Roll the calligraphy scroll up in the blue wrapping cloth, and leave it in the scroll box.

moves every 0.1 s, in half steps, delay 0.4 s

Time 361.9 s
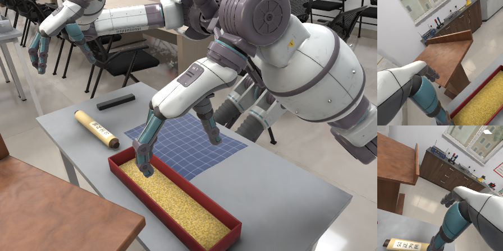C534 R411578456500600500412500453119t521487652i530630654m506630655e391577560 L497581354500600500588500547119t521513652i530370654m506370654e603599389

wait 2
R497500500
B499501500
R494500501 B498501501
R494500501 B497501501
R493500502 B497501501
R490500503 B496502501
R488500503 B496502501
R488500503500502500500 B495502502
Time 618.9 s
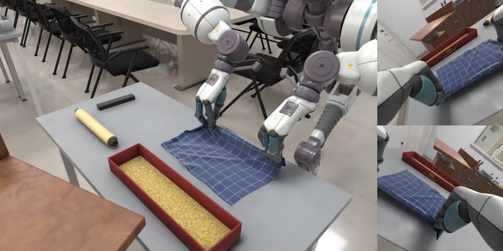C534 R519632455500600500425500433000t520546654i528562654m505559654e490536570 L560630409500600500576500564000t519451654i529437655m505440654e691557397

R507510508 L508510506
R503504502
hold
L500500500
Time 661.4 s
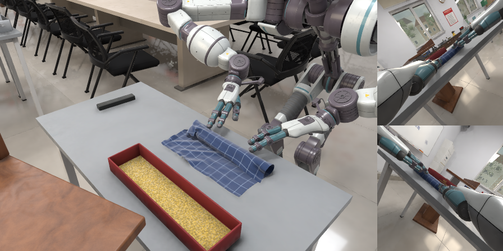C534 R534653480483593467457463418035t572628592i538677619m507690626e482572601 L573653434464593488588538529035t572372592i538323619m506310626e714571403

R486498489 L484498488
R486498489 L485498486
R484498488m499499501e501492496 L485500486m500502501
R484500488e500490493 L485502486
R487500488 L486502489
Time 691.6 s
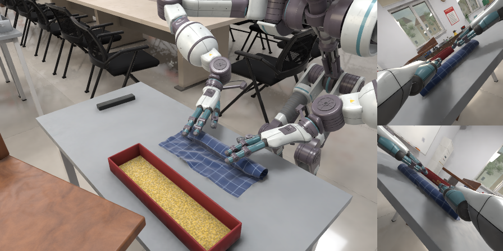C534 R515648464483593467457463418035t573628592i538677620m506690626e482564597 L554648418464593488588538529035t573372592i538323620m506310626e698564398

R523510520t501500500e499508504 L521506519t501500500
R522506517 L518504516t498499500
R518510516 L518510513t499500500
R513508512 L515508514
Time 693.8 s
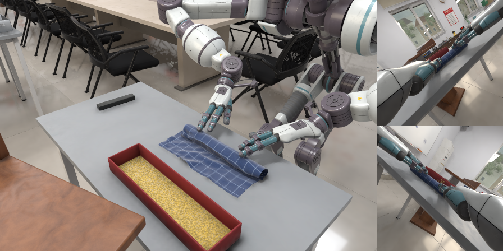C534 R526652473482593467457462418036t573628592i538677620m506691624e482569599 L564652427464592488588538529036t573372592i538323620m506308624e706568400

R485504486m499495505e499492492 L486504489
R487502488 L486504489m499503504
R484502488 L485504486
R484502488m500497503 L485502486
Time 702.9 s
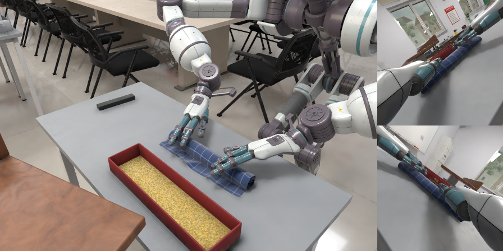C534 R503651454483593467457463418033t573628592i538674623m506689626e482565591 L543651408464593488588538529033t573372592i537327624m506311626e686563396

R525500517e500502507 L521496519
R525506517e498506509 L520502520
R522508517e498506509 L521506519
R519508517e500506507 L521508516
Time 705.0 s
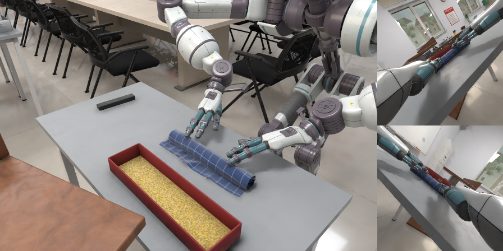C534 R516652464482593467457462418036t573628592i538677620m506692623e482567596 L555652418464592488588538529036t573372592i537322619m506309623e697566397

R484506488e500492493 L485504486
R486506489m500495506 L484504488m500505505
R486506489m500495506 L484504488m500505505
R486504489m500494507 L486502489
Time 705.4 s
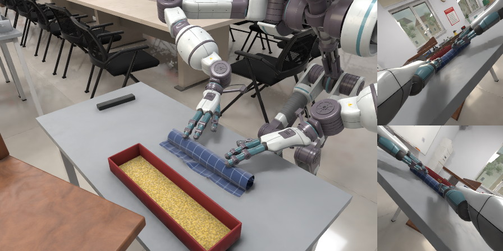C534 R513652462482592466457462418036t573628592i538677620m506692623e482566595 L552653416464592487588539529036t573372592i537322619m507308623e695565397

R484502488 L484502488
R484502488 L484502488i500501501
R484502488i499499501 L484502488
R484502488e500490490 L484502488i500502503m500501502
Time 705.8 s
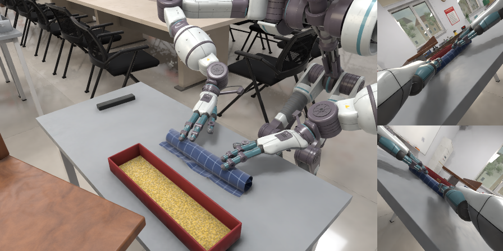C534 R510653460482592466457462418036t573628592i538678619m506691624e482566594 L550653414464592488588538529035t573372592i537322619m506311625e692564397

R484504488i499498502e500488487 L484502488m500499500
R484504488m499499501 L486502489i500503504m500498498
R486504489m499500500 L486504489m500498497
R484504488i499497503m500501499 L484506488i500504504
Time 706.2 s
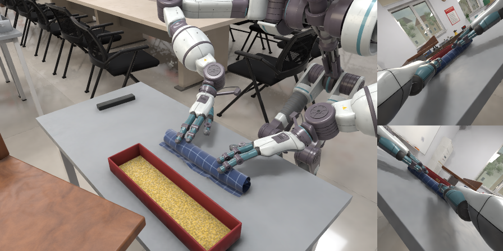C534 R507652457482592466457462418035t573628592i538678618m507688628e482566593 L547652412464592488588538529034t573372592i537321617m506313628e690564396

R485506486i499497504m500502497 L484506488
R485506486m500503497 L486506489i501504504
R486506489i500496504 L486508489
R486508489i500496504m500501499e501496488 L486508489
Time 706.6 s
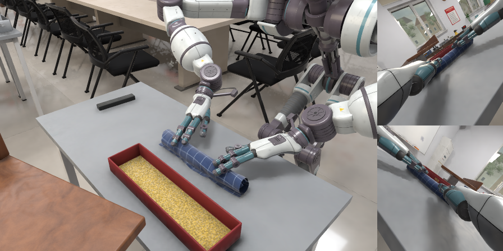C534 R504652454482593466457462418034t573628592i538679618m506686629e482565591 L543652409464592488588538529035t573372592i537321618m507311626e686563396

R486508489e501496488 L487508490
R487508488i500497504e500498490 L487508488
R488510489e500500490 L487510488
R487510490e500500490 L486510489
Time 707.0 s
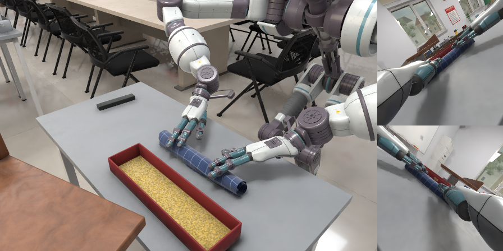C534 R501653452482593467457462418035t573628592i537678619m506690626e482565589 L540653406464592488588538529035t573372592i537322619m506311626e683563395

R486510489e500500490 L487510490
R486510489e500500490 L487510490i500503504
R487512490e501500488 L486512489
R486514489i501496505e501502488 L486512489i500504505
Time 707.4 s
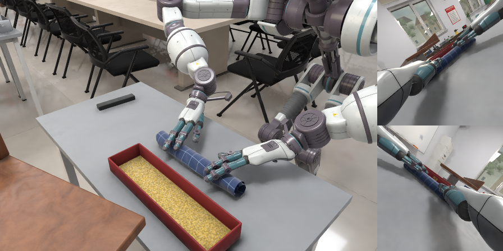C534 R498654449483593466457462418036t573628592i537678618m506690626e482565588 L537654404464592488588538529035t573372592i538322619m506311626e681563395

R487514490e501502488 L487512488
R489516492i500495506e501502488 L488514489
R492514494e500500490 L492514494
Ri499493508e500498490 L497512498i500505506
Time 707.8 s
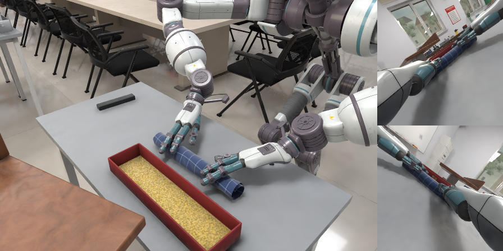C534 R496654447482592466457462418036t573628592i537678618m506690626e482566587 L535655402463592488588539529035t573372592i537322618m506311626e679564395

R500512500
Ri500492509 Li501506507
Li500506506
Li500506506
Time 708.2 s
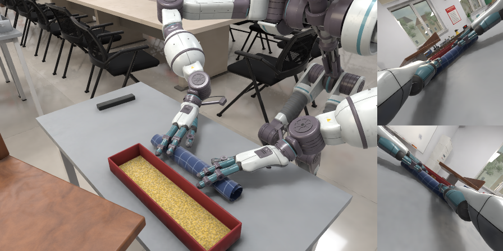C534 R493655445482592466457461419036t573628592i538679617m506690626e483567585 L532655400463592488587539529035t573372592i537322618m506311626e677564395

hold
Ri500494507
Li500505505
hold
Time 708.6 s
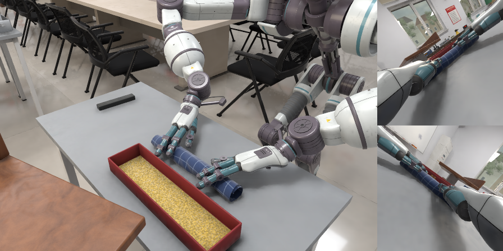C534 R493655445482592466457461419035t573628592i538677619m506690626e482567585 L532655400463592488587539529035t573372592i538323620m506311626e677565395

hold
Li500505505
Li500502503
hold
Ri500494506 Li500504505
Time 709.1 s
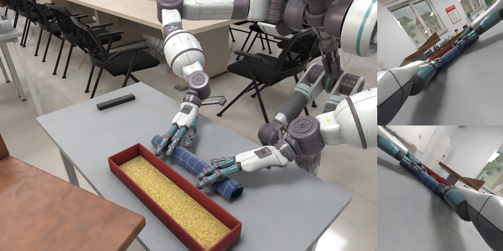C534 R493655445482592465457461419035t573628592i538677620m506690626e482567585 L532655400463592488587539529034t573372592i538325621m506311626e676565395

Li500503504
hold
hold
Li500503504
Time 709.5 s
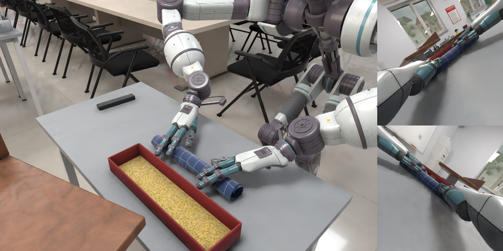C534 R493655445482592465457461419035t573628592i538677620m506690626e482567585 L532655400463592488587539529034t573372592i538323620m506311626e677565395

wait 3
Ri500496505
hold
Ri500496505
hold
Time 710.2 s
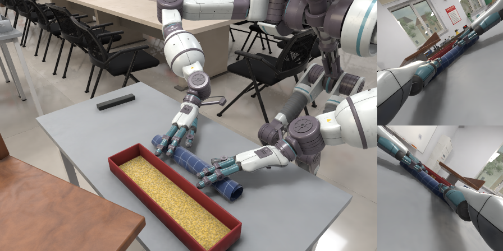C534 R493655445482592465457461419035t573628592i537677619m506690626e482567585 L532655400463592488587539529035t573372592i538321618m506311626e677565395

hold
Li499505505
hold
hold
Li500503503
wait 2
Li500504504
hold
Li501503504
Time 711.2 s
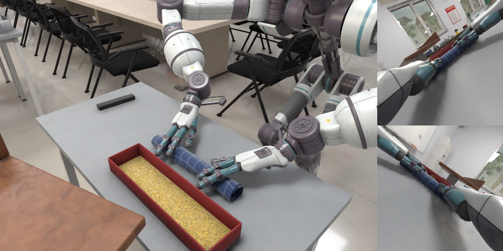C534 R493655445482592465457461419035t573628592i537678619m506690626e482567585 L532656400463592488588539529035t573372592i537323619m506311626e677565395

Li501502503
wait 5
Ri501494506
hold
hold
hold
Ri500495505
hold
Ri500497504
Ri500497504
hold
hold
Li500503505
